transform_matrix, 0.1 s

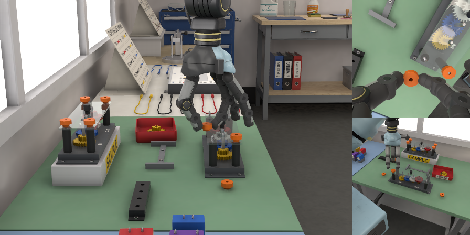R 558 232 141, 0 1 -100, -75 -66 -1, 21, tips 0 -24 176, 30 94 176, 0 21 178, -30 95 176. Base. Camera 284 1317 462, 29 -92 -27, -95 -30 -1
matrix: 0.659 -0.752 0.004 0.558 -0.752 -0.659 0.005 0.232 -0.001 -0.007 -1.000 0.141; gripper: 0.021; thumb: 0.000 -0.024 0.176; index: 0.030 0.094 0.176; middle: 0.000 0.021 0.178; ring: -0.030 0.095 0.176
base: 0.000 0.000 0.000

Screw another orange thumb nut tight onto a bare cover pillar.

matrix: 0.849 -0.528 0.001 0.553 -0.528 -0.849 0.002 0.206 0.000 -0.002 -1.000 0.147; gripper: 0.007; thumb: 0.000 -0.013 0.172; middle: 0.000 0.004 0.172; ring: -0.030 0.094 0.176
